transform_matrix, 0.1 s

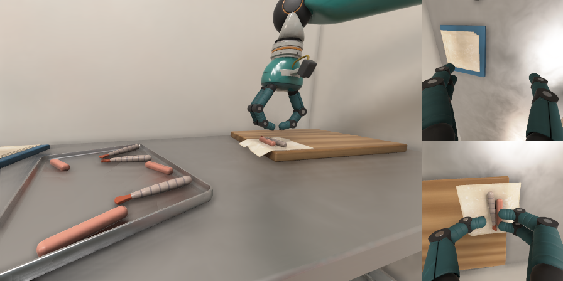R 492 -280 903, 0 8 -100, 10 99 8, 18, tips 0 -19 130, 12 17 131, -12 17 131. L 475 324 962, 31 0 -95, -95 1 -31, 126, tips 0 75 145, 12 -74 147, -12 -73 147. Base. Head -18 12. Camera 184 -29 957, 93 -30 -21, -31 -95 0
right matrix: -0.995 0.100 0.003 0.492 0.100 0.992 0.077 -0.280 0.004 0.077 -0.997 0.903; gripper: 0.018; thumb: 0.000 -0.019 0.130; index: 0.012 0.017 0.131; middle: -0.012 0.017 0.131
left matrix: -0.009 -0.950 0.312 0.475 -1.000 0.008 -0.005 0.324 0.002 -0.312 -0.950 0.962; gripper: 0.126; thumb: 0.000 0.075 0.145; index: 0.012 -0.074 0.147; middle: -0.012 -0.073 0.147
base: 0.000 0.000 0.000
head: -0.313 0.209

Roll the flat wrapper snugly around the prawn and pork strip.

right matrix: -0.995 0.096 0.006 0.492 0.096 0.993 0.071 -0.281 0.001 0.071 -0.997 0.903; gripper: 0.016; thumb: 0.000 -0.015 0.130; index: 0.012 0.014 0.131; middle: -0.012 0.014 0.131
left matrix: -0.013 -0.952 0.305 0.476 -1.000 0.010 -0.013 0.319 0.009 -0.305 -0.952 0.962; thumb: 0.000 0.072 0.145; index: 0.012 -0.070 0.147; middle: -0.012 -0.070 0.147
